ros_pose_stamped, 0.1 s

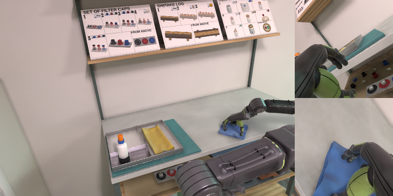R 498 -1 16, -1 1 -100, 89 45 0, 77, tips 14 1 124, 24 92 125, 6 94 125, -10 40 65, -21 39 58. L 311 382 1, 70 5 -71, -71 -5 -70, 52, tips 15 -13 124, 23 -80 125, 6 -81 125, -10 -40 66, -21 -39 60. Base. Camera -248 731 699, 88 -26 -41, -32 -94 -9
right_pose: {position: {x: 0.4979, y: -0.0008, z: 0.0161}, orientation: {x: -0.523, y: -0.852, z: 0.000, w: 0.005}}
right_gripper: {position: 0.0765}
right_thumb: {thumb_x: 0.0141, thumb_y: 0.0014, thumb_z: 0.1244}
right_index: {index_x: 0.0237, index_y: 0.0922, index_z: 0.1251}
right_middle: {middle_x: 0.0061, middle_y: 0.0935, middle_z: 0.1247}
right_ring: {ring_x: -0.0099, ring_y: 0.0403, ring_z: 0.0646}
right_little: {little_x: -0.0208, little_y: 0.0390, little_z: 0.0583}
left_pose: {position: {x: 0.3105, y: 0.3815, z: 0.0011}, orientation: {x: -0.678, y: 0.630, z: -0.257, w: 0.279}}
left_gripper: {position: 0.0520}
left_thumb: {thumb_x: 0.0151, thumb_y: -0.0134, thumb_z: 0.1244}
left_index: {index_x: 0.0234, index_y: -0.0800, index_z: 0.1254}
left_middle: {middle_x: 0.0060, middle_y: -0.0807, middle_z: 0.1253}
left_ring: {ring_x: -0.0097, ring_y: -0.0404, ring_z: 0.0664}
left_little: {little_x: -0.0208, little_y: -0.0390, little_z: 0.0599}
base: {forward: 0.0000, left: 0.0000, turn_left: 0.000}

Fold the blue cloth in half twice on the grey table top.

right_pose: {position: {x: 0.5027, y: 0.0010, z: 0.0151}, orientation: {x: -0.581, y: -0.814, z: 0.002, w: 0.001}}
right_gripper: {position: 0.0755}
right_thumb: {thumb_x: 0.0157, thumb_y: 0.0017, thumb_z: 0.1246}
right_index: {index_x: 0.0237, index_y: 0.0921, index_z: 0.1251}
right_middle: {middle_x: 0.0059, middle_y: 0.0944, middle_z: 0.1250}
right_ring: {ring_x: -0.0099, ring_y: 0.0403, ring_z: 0.0647}
right_little: {little_x: -0.0214, little_y: 0.0390, little_z: 0.0576}
left_pose: {position: {x: 0.3106, y: 0.3817, z: 0.0010}, orientation: {x: -0.678, y: 0.630, z: -0.258, w: 0.279}}
left_gripper: {position: 0.0523}
left_thumb: {thumb_x: 0.0152, thumb_y: -0.0129, thumb_z: 0.1244}
left_index: {index_x: 0.0234, index_y: -0.0806, index_z: 0.1254}
left_middle: {middle_x: 0.0060, middle_y: -0.0808, middle_z: 0.1253}
left_ring: {ring_x: -0.0097, ring_y: -0.0404, ring_z: 0.0665}
left_little: {little_x: -0.0214, little_y: -0.0384, little_z: 0.0595}
base: {forward: -0.0001, left: 0.0000, turn_left: 0.000}
